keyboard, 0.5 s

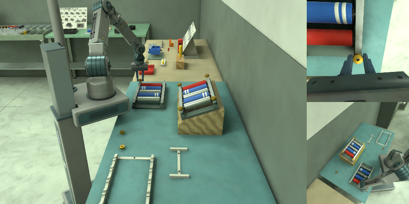R -113 724 1757, -1 100 0, -100 -1 -3, 25. Base. Camera 1637, -1 46 89, 100 3 0

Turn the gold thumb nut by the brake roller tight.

> e4 z14
